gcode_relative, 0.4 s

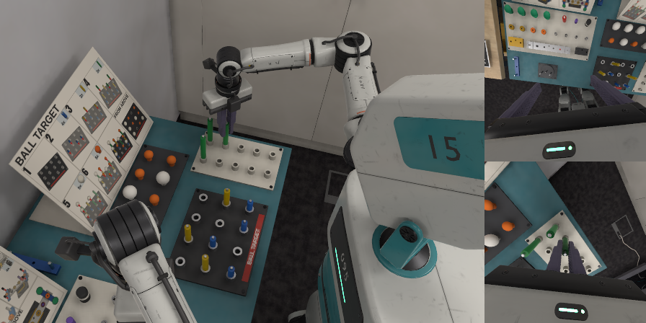R 332 -566 933, 0 0 -100, -87 -49 0, 15. L 470 59 1216, 0 0 -100, 0 -100 0, 128. Camera 374 313 1949, -7 -60 -80, -100 4 6

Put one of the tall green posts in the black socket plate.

T1 G91 G1 X2.4 Y8.5 Z31.5 A0.0 B0.0 C0.0 S0.0
